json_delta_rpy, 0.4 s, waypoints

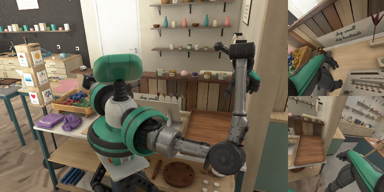R 361 -343 605, -1 26 -97, 100 0 -1, 96, tips 15 -12 123, 21 106 124, 4 106 125, -13 107 122, -28 104 102. L 391 638 179, 3 -14 -99, -44 -89 11, 39, tips 15 -19 124, 23 -73 126, 7 -74 125, -10 -40 67, -21 -40 59. Base. Camera -322 -779 924, 47 79 -40, 85 -53 -5

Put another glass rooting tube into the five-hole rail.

{"right": {"position": {"x": 0.1, "y": -0.1, "z": -0.1}, "thumb": {"thumb_x": -0.1, "thumb_y": 0.1, "thumb_z": 0.0}, "index": {"index_x": 0.0, "index_y": -0.1, "index_z": 0.0}, "middle": {"middle_x": 0.0, "middle_y": -0.1, "middle_z": 0.0}, "ring": {"ring_x": 0.0, "ring_y": -0.1, "ring_z": 0.0}}, "left": {"position": {"x": 121.7, "y": -80.4, "z": -5.4}, "rotation": {"roll": 0.2, "pitch": -2.9, "yaw": -18.2}, "thumb": {"thumb_x": -0.5, "thumb_y": 0.1, "thumb_z": -0.1}, "middle": {"middle_x": -0.5, "middle_y": 0.5, "middle_z": 0.0}, "ring": {"ring_x": 0.0, "ring_y": 0.1, "ring_z": 0.0}, "little": {"little_x": -0.6, "little_y": -0.1, "little_z": -0.5}}, "base": {"forward": 0.0, "left": 0.1, "turn_left": 0.0}}
